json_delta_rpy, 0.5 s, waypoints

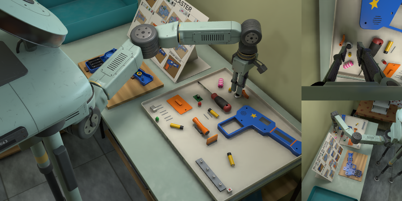R 835 -151 69, 0 0 -100, -99 -11 0, 29. Base. Camera -41 -734 1004, 43 56 -71, 78 -62 -3

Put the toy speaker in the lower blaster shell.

{"arm": {"position": {"x": 7.6, "y": 13.4, "z": -0.1}, "rotation": {"roll": 0.3, "pitch": -0.3, "yaw": 14.9}}}
